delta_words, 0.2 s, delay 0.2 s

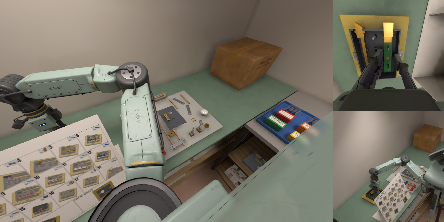R -451 469 273, 4 100 -8, 51 -9 -86, 30. Base. Head -30 48. Camera 544, 0 74 67, 100 0 0

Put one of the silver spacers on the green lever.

R right 34 up 27 away 20 ccw 2 tipleft 1 B500500500
